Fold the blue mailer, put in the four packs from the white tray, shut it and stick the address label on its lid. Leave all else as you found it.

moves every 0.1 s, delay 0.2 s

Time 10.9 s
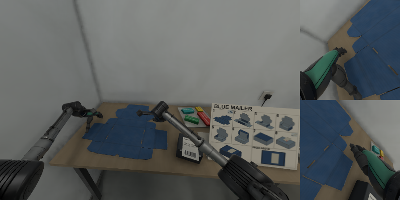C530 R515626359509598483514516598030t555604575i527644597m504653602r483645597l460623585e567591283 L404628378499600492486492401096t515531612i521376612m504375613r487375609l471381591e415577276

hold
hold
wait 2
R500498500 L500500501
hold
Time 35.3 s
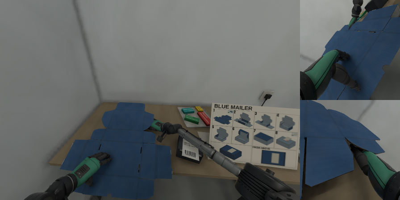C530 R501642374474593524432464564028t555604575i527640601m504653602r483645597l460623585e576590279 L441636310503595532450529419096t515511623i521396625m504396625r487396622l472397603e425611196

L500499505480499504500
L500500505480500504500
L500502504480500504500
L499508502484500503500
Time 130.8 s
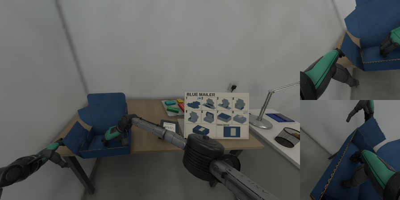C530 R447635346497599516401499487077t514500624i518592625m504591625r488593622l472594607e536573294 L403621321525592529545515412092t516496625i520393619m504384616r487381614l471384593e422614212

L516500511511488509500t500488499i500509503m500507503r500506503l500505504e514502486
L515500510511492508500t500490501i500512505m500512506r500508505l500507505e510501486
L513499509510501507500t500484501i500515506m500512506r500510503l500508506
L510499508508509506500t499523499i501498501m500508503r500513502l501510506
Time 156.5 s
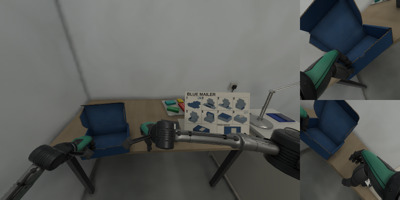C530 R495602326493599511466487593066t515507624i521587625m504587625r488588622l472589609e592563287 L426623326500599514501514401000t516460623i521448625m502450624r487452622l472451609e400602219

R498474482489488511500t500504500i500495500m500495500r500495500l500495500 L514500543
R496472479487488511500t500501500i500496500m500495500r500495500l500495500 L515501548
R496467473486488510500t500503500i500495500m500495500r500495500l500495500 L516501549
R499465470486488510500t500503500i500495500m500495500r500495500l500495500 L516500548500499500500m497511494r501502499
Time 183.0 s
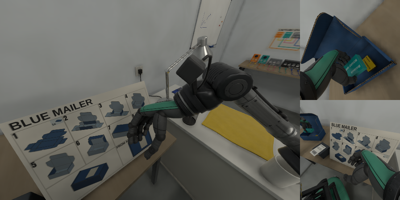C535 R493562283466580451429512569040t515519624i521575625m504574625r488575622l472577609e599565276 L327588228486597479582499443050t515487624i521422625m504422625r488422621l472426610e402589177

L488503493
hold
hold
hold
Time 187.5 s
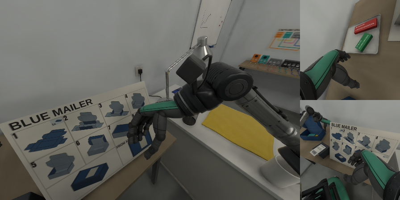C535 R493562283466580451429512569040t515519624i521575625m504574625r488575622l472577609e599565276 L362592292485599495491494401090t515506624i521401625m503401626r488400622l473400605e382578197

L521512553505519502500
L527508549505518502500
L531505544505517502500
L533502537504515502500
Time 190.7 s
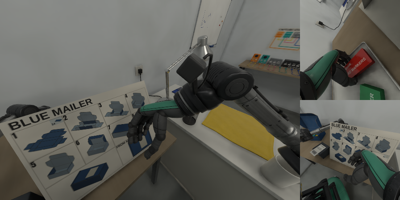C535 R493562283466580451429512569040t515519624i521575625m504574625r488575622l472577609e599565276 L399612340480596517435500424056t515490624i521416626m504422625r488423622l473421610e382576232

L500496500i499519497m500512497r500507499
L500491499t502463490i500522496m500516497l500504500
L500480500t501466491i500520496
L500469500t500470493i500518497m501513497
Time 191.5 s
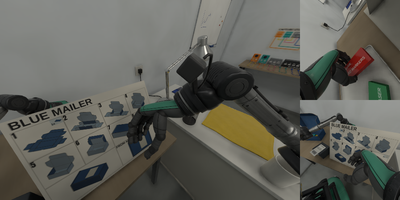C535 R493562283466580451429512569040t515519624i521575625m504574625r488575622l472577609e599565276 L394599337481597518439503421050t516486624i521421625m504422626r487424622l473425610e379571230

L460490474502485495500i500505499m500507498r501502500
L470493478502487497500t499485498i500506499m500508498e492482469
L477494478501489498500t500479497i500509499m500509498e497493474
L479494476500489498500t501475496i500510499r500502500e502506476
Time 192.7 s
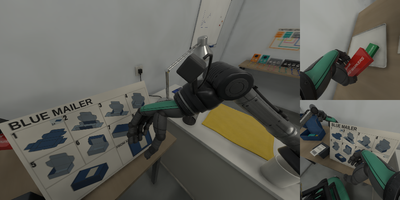C535 R493562283466580451429512569040t515519624i521575625m504574625r488575622l472577609e599565276 L365584294480598502499502400050t515487625i521421625m504422626r488426622l473425610e381575195

L494490441493482499500
L491492441494481498500
L487496442495481498500
L483499443496480499500e520506472
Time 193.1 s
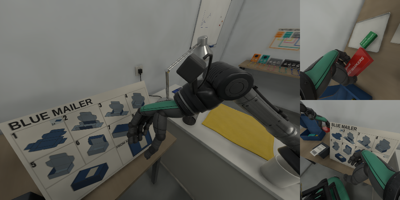C535 R493562283466580451429512569040t515519624i521575625m504574625r488575622l472577609e599565276 L363580270482598489525494403050t515487625i521421625m504422626r488427621l473425610e388581187

L478502445498480500500e521500468
L473503448499480500500e520501473
L467506454500480501500
L461509461500480502500
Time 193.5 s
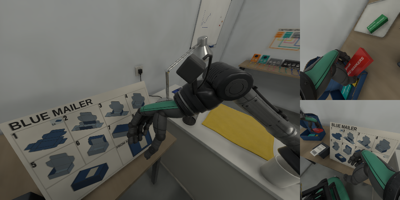C535 R493562283466580451429512569040t515519624i521575625m504574625r488575622l472577609e599565276 L355580249487598483550492414050t515487625i521421625m504422626r488427621l473425610e397584176

L455512467500480504500
L451513471500480505500
L449517476500481505500
L449522483500482506500
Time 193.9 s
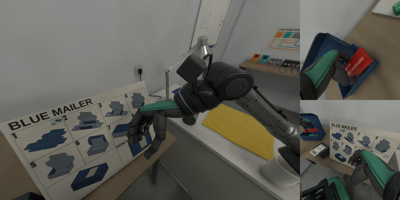C535 R493562283466580451429512569040t515519624i521575625m504574625r488575622l472577609e599565276 L338584234487597480572495430050t515487625i521421625m504422626r488427621l473425610e401585173

L460520489500486505500
L479512495
hold
hold
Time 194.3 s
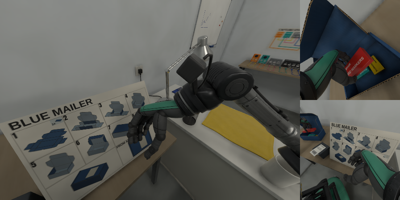C535 R493562283466580451429512569040t515519624i521575625m504574625r488575622l472577609e599565276 L322590228486597478584500445050t515487625i521421625m504422626r488427621l473425610e400585174

L501501501500500501500
hold
hold
L498515501497503501500
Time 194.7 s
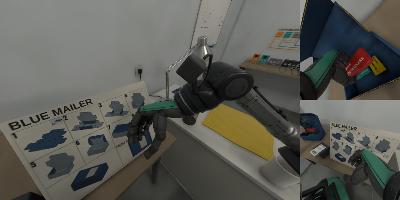C535 R493562283466580451429512569040t515519624i521575625m504574625r488575622l472577609e599565276 L322591229485596478584500445050t515487625i521421625m504422626r488427621l473425610e400585174

L497530502495505502500e508501493
L497536501494505502500
L498530501496504502500
L499523500
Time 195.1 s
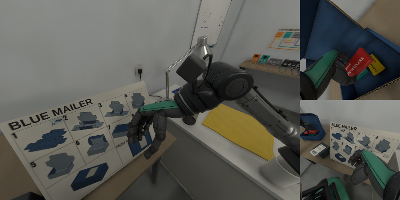C535 R493562283466580451429512569040t515519624i521575625m504574625r488575622l472577609e599565276 L321600229482595474581499441050t515487625i521421625m504422626r488427621l473425610e403586172

L499516500t500485498i500507499m500507498
L500508500t500495500i500502500m500503500r500501500
Lt500501500i500499500m500499500r500499500l500499500
L500502500t500501500i500498500m500498500r500498500l500498500
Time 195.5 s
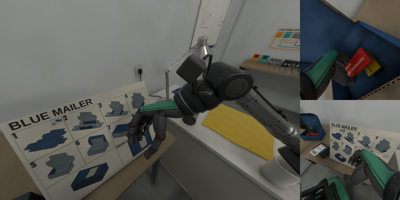C535 R493562283466580451429512569040t515519624i521575625m504574625r488575622l472577609e599565276 L320607229480594472580499440051t515488625i521421625m504422626r488427621l473425610e405587171

Lt500501500i500498500m500498500r500497500l500497500
Lt500502500i500498500m500497500r500496501l500497500
Lt500505500i500495500m500494500r500490501l500493500
Lt500506500i500494500m500493500r501488501l500490500
Lt500504500r501485500
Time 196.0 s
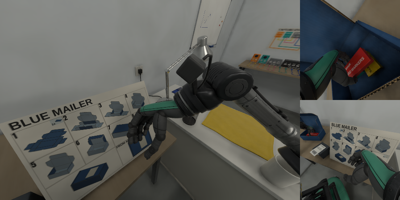C535 R493562283466580451429512569040t515519624i521575625m504574625r488575622l472577609e599565276 L320607229480594472580499440057t515490625i521418626m504419626r487425621l473422610e405587171

Lt500501500m500498499r500493500
L501497500l500497499
L501489500r499502500
L502478500501499499500
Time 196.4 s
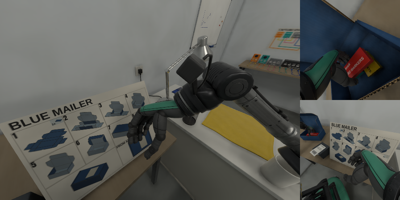C535 R493562283466580451429512569040t515519624i521575625m504574625r488575622l472577609e599565276 L321607229481594472580499440067t515495625i521413626m504413626r488410622l473412610e405587171

L504464498504496498500r500501500
L508457497507495497500t500503500i500497500m500496500r500497500l499497499
L522462497507502496500
L536473498506511495500i500497500r500497500
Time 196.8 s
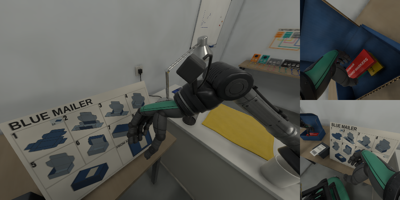C535 R493562283466580451429512569040t515519624i521575625m504574625r488575622l472577609e599565276 L322597229483595475582499442067t515494625i521413626m504413625r487412622l473410609e402586173

L544483500504517494500t500504500i500495500m500496500r500496500l500496499
L543487503504519494500i500496500l500497499
L540490506503519494500t500506500i500494500m500494500r500494500l500495498
L537493509502519495500t500503500i500497500m500497500r500497500l500498499
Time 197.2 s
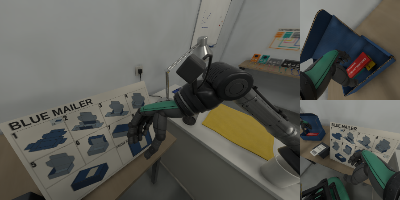C535 R493562283466580451429512569040t515519624i521575625m504574625r488575622l472577609e599565276 L336587229486598485572499431076t515498625i521408626m504408625r487407622l472406607e407588171

L534496512501520495500t500506500i500494500m500493500r500493500l500495498
L530497516501520496500t500503500i500497500m500497500r500497500l500498499e501500499
L526499520501520497500t500507499i500494499m500493500r500493500l500495497
L522501524500520499500t500503499i500497500m500497500r500497500l500497499
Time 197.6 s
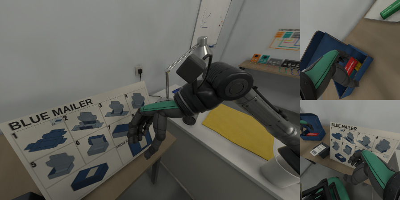C535 R493562283466580451429512569040t515519624i521575625m504574625r488575622l472577609e599565276 L350584233489599491551498414088t515505625i521401626m504402625r487401622l472401605e409590170

L517503528500520500500t500507498i500493498m500493499r500493499l500494497
L514505532500519501500t500502500i500499500m500498500r500498500l500499500
L511507536501519502500t500506497i500495497m500493498r500493498l500495497
L509508539501519503500t500501500i499500500m500499501r500499500l499500500
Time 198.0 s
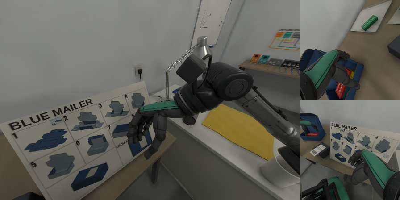C535 R493562283466580451429512569040t515519624i521575625m504574625r488575622l472577609e599565276 L358585244488599494525497403096t515511623i521395624m504396625r487395622l472396602e406589172

L507509543502519504500t500505497i500494497m500494498r500494497l500496497
L507510547503519503500t500502500i500498500m500499500r500499499l500499499
L507510549504519503500t500507496i500493496m500493496r500493496l500493495
L507510550504519502500t500501500i500501500m500501500r500500501l500499500
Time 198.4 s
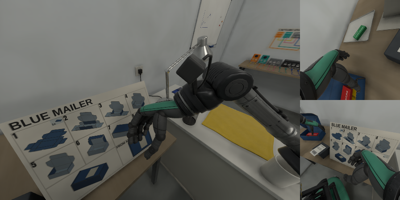C535 R493562283466580451429512569040t515519624i521575625m504574625r488575622l472577609e599565276 L361588260482598499499499400096t515515621i521392623m504391624r487390620l472394601e399587178

L509511552505519501500t500504497i500495497m500495497r500495497l500495497
L511512555505519499500t500498501i500501501m500502501r500502501l500502501
L513512554505519498500t500505497i500495497m500495497r500496497l500496497
L515511551505519498500t500502499i500499499m500498499r500498499l500498498
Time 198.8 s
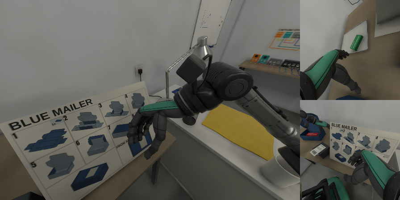C535 R493562283466580451429512569040t515519624i521575625m504574625r488575622l472577609e599565276 L365593281482598509473503404096t515518620i521388621m504388622r487387618l472389598e390584188

L516509546505519498500t500506496i500493495m500492495r500492495l499491493
L516507541504519498500t503511493i500489492m500490492r500490492
L516504534502519498500t500510494m500491493r501492494l499492492
L515501529501520499500t498506495r501495496
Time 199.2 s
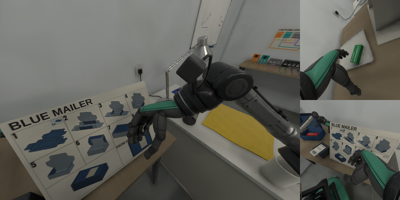C535 R493562283466580451429512569040t515519624i521575625m504574625r488575622l472577609e599565276 L371597301488598517449509415096t515523618i521384618m504383619r487382615l472385595e382579200

L514498522501520501500t499502498e487480524
L512497517501519502500r500499499e489481521
L510496512501519503500l500500501
L508495510501519504500
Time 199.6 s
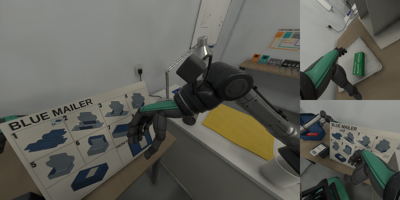C535 R493562283466580451429512569040t515519624i521575625m504574625r488575622l472577609e599565276 L377598312493598520428509432096t515531612i521376612m504375613r488375610l471379588e377571210

L507494507501519504500l500499500
L506494505501519505500
L506497502501519505500
L505500501502517505500
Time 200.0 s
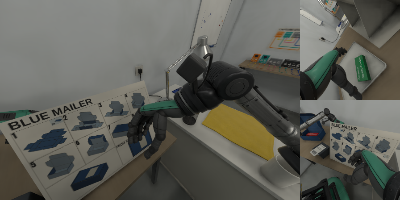C535 R493562283466580451429512569040t515519624i521575625m504574625r488575622l472577609e599565276 L380596316494597523412505453096t515531612i521375612m504375613r488375609l471379588e375566217

L504502500501511503500l500499499
hold
hold
L500500499500500500500
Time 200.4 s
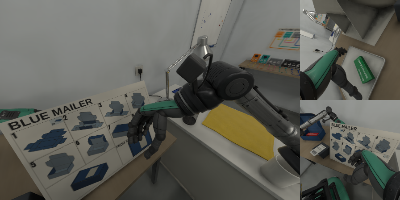C535 R493562283466580451429512569040t515519624i521575625m504574625r488575622l472577609e599565276 L382596317493596526404500472096t515531612i521375612m504375613r488375609l471380589e375566221

hold
hold
L500513502t500495503i500506504m500505504r500504504l501505505
L500526504t500492505i500509506m500508506r500507506l501507507
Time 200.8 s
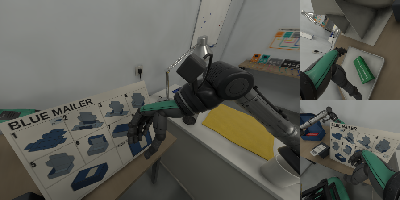C535 R493562283466580451429512569040t515519624i521575625m504574625r488575622l472577609e599565276 L382596317493596526404500472096t515531612i521375612m504375613r488375609l471379588e375566221

L500533504t500490506i500507505m500506504r500506505l501505505
L500529502t500494503i500502501m500500499r500505503l500503503
L500523501t500504497i500501501m500502501r500503502l500502502
L500518500t500501499i500504503m500504503r500505503l500504504
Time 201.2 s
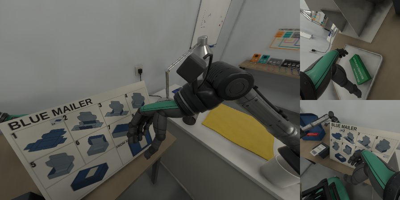C535 R493562283466580451429513569040t515519624i521575625m504574625r488575622l472577609e599565276 L382607318493596526404500472096t515522617i521383617m504382618r488381615l472385594e377570221

L500509500i500504503m500504503
Lt500497502i500504502m500504503
Lt500496502i500502501
Lt500494504i500504502m500505503r500503502l500503502
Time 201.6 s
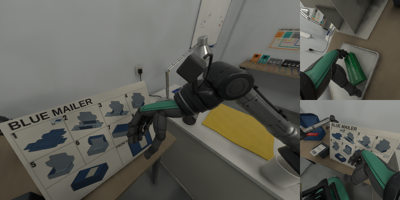C535 R493562283466580451429512569040t515519624i521575625m504574625r488575622l472577609e599565276 L382611318493596526404500472096t515523617i521387620m504385620r488386618l472389598e378572221

Lt500489506i500508505m500509504r500509504l500507505
L500500500t500490505i500510505m500512504r500512504l500510506
Lt500490504i500510503m500510502r500510502l500505504
Lt500495501i500505502m500498500r500502501
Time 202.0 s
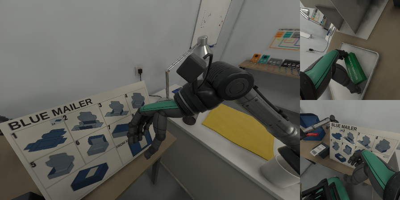C535 R493562283466580451429512569040t515519624i521575625m504574625r488575622l472577609e599565276 L382611318493596526404500472096t515515622i521391623m504394625r488394621l472395602e378572221

Lt500493502i500503501m500495499
L499500500t500492502i500501500m500495499
L500495500i500502500
L500488500
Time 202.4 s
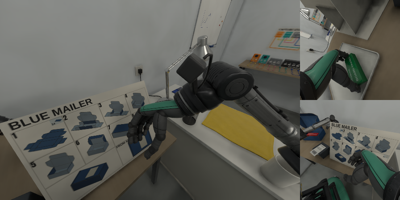C535 R493562283466580451429512569040t515519624i521575625m504574625r488575622l472577609e599565276 L382611318493596526404501472096t515515622i521392623m504392624r488396622l472397603e378572221

L500475499i500504501
L500465497500499500500e493484498
L500467489501496499500t500494501i500505502m500501500
L500477481501493498500t500492502i500506502
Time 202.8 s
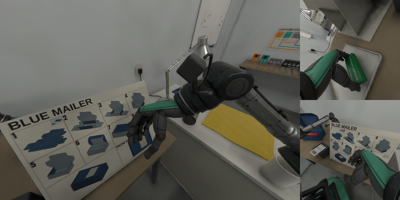C535 R493562283466580451429513569040t515519624i521575625m504574625r488575622l472577609e599565276 L382603318493596526404500471096t515513622i521392623m504392624r488396622l472397603e376569221

L499488475501490498500
L497492473502489498500t500486504i499514504m500508502r500503500l500502501
L493493468502487498500t500483505i499514504m500509502r500507500l500505503
L488491462501485498500t501481505i499515504r500507500l500506503
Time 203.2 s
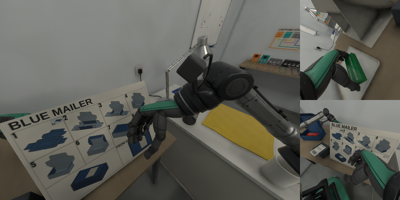C535 R493562283466580451429512569040t515519624i521575625m504574625r488575622l472577609e599565276 L382596309492596527408503460096t515512623i521393624m504394624r488396622l472398603e375567209

L483488455501483498500t501478505
L479485451501482498500t501476505i500514503
L477482450501481498500t500475505i500515503
L477481450501482498500t500475505i500516504m500507501
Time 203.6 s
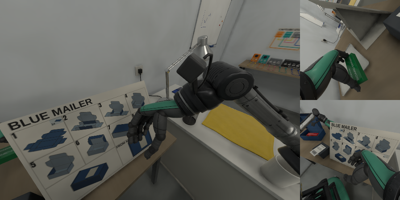C535 R493562283466580451429512569040t515519624i521575625m504574625r488575622l472577609e599565276 L375591292488595528420507441096t515513623i521394624m504396625r488403622l472404606e384579194

L479483449501484498500t500474505m500508501
L482485447501485498500t500473505i499517504
L487488445503486497500e528514475
L491491443504488497500t501471505i499519504m500509501
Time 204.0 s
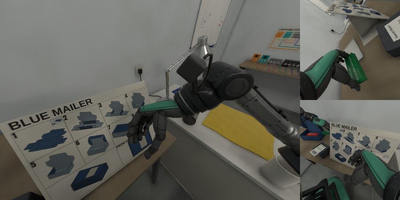C535 R493562283466580451429513569040t515519624i521575625m504574625r488575622l472577609e599565276 L367584271484595527436511424096t515512623i521394624m504396625r488403622l472404606e394586184

L492495441504490497500t501470505i500519504m500510501
L490498442504492496500t501468505i500520504e530506477
L482503447e520495475
L472506454500498498500t501466504i499521504m500511500e507483475
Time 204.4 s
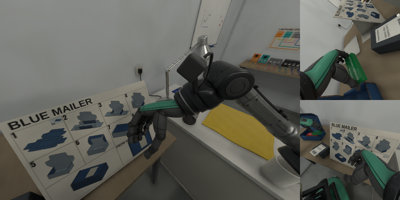C535 R493561283466580451429512569040t515519624i521575625m504574625r488575622l472577609e599565276 L363581248484594531449519416096t515511623i521395624m504396625r488403622l472404606e407591174

L460508465497500500500e490474481
L451508476494501502500t501464504i499522504
L445507487492503504500t501463504i499523504m500512501
L444508494491503504500t501462504
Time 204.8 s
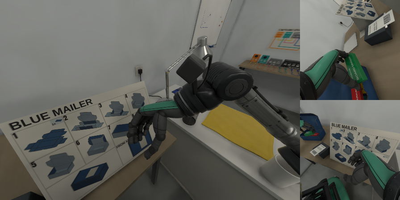C535 R493562283466580451429512569040t515519624i521575625m504574625r488575622l472577609e599565276 L348584233484595528450517415096t515511624i521395624m504396625r488403622l472404606e405583167

L444511498490503505500t501460503i499524504
L448513499490503505500
L466509500493502504500t502458503i499525504m500513501
Lt502457503i499526504m500514501
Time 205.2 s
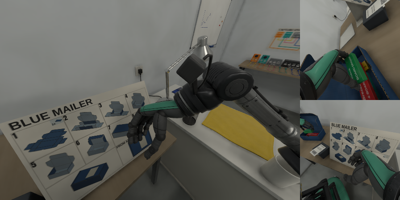C535 R493562283466580451429512569040t515519624i521575625m504574625r488575622l472577609e599565276 L326588231479596517445503416096t515510624i521395624m504396625r488403622l472404606e391572173

L499501500
Lt502455502i500527504m500515501
hold
hold
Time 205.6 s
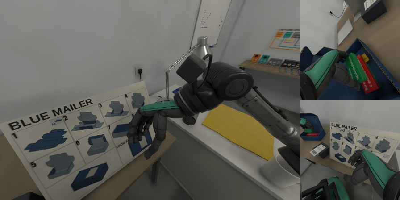C535 R493562283466580451429512569040t515519624i521575625m504574625r488575622l472577609e599565276 L323589231478596515445500417096t515510624i521395624m504396625r488403622l472404606e389571175

hold
L500500500t501456502
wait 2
L494516499499500498500
L489531499498500497500
L490533499
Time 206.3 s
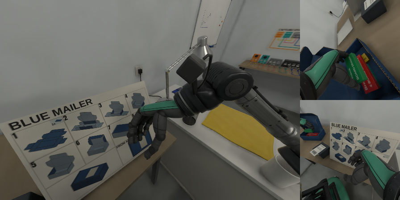C535 R493562283466580451429512569040t515519624i521575625m504574625r488575622l472577609e599565276 L323589231478596515445500417096t515510624i521395624m504396625r488403622l472404606e388571175

L495522500499499499500t501467504i499520504m500511501e501501500
L499510499t500489503i500507502m500504501
L501503499500500500500t500501500i500499500m500499500r500499500
Li500499499m500499500r500498500l500498499
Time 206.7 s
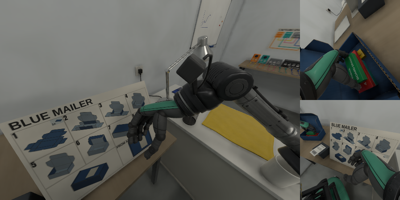C535 R493562283466580451429512569040t515519624i521575625m504574625r488575622l472577609e599565276 L320601231481597512446500416096t515510624i521395624m504396625r488403622l472404606e388571176

Lt501500500i500499499m500498500r500497500
Lt502500500i500498499m500498500r500497500l500497499
Lt501505497i500495497m500494497r500493500l500496498
Li500494496r500488497l500496498
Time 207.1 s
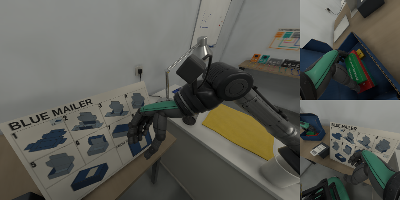C535 R493562283466580451429512569040t515519624i521575625m504574625r488575622l472577609e599565276 L320601230481597512445500416096t514514622i521392623m504393625r488401622l472402605e388571176

L500499500t500503498i500496497l500495497
Lt502501500i500499500m500499500l500491494
Li500502501
Li500503502
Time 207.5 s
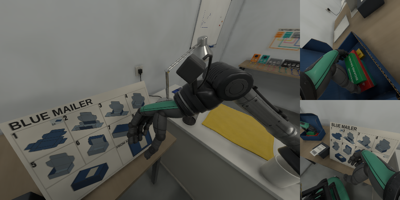C535 R493562283466580451429512569040t515519624i521575625m504574625r488575622l472577609e599565276 L320601230481597513445500416096t515518620i521387619m504388622r488390620l472398603e388571176

L500499500t499499500
L501493500l499498499
L502485499
L508476499501500502500l499498498
